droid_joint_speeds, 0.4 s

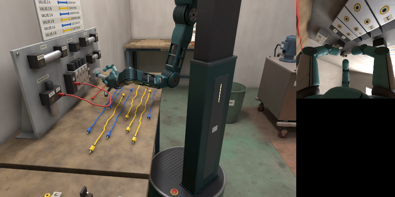R joints -87 10 102 -59 -95 53, 336 389 950, 96 22 15, -19 17 97, 32, tips 0 -24 136, 21 12 137, -21 12 137. Torso joints 610. Base. Camera -690 864 1290, 71 -56 -42, -62 -78 -2

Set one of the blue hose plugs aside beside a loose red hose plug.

[0.11, 0.01, 0.04, 0.21, -0.04, 0.63, 0.78, 0.000, 0.000, 0.000, 0.000, 0.000, 0.000, 0.000, 0.000, 0.000, 0.000, 0.000, 0.000, 0.000]
